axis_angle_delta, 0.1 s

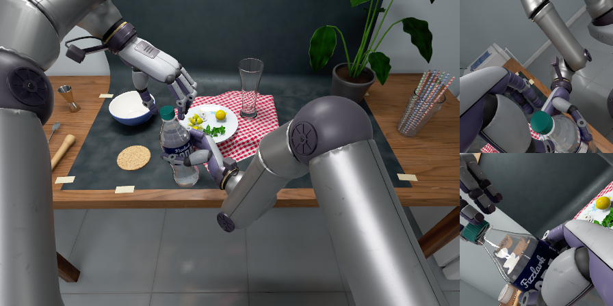R 534 195 139, 4 100 0, 100 -4 -1, 51, tips 17 19 136, 26 89 138, 5 85 138, -15 87 134. L 541 184 249, -3 -8 -100, 19 98 -8, 52, tips 16 -17 137, 26 -86 138, 5 -85 138, -15 -86 134. Camera 74 13 635, 67 5 -74, 7 -100 -1

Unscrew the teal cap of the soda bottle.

right position: 0.0 0.0 0.0; rotation: -0.32 -0.95 -0.01 0.2; gripper: 3.7; thumb: 0.2 3.6 -1.0; index: -0.1 -2.0 -0.3; middle: 0.0 -1.0 -0.3; ring: -0.1 -0.5 0.0
left position: 0.0 0.0 -0.2; rotation: 0.37 -0.79 0.48 0.1; gripper: 5.2; thumb: 0.0 0.0 0.0; index: 0.0 0.0 0.0; middle: 0.0 0.0 0.0; ring: 0.0 0.0 0.0
